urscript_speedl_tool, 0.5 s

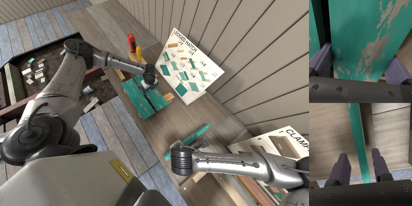R 134 561 -17, 24 96 17, 55 0 -83, 42. L -37 648 373, -5 100 -4, 83 6 55, 94. Base. Head 41 68. Camera 712, 0 93 38, 100 0 0

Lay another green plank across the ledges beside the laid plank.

speedl(in_tool([0.000, 0.000, 0.000, 0.00, 0.00, 0.00]), a=5) # right
rq_move(141) # right
speedl(in_tool([-0.021, -0.004, -0.021, 0.27, -0.01, 0.00]), a=5) # left
rq_move(0) # left
set_base([0.000, 0.000, 0.000])
set_head([0.00, 0.00])
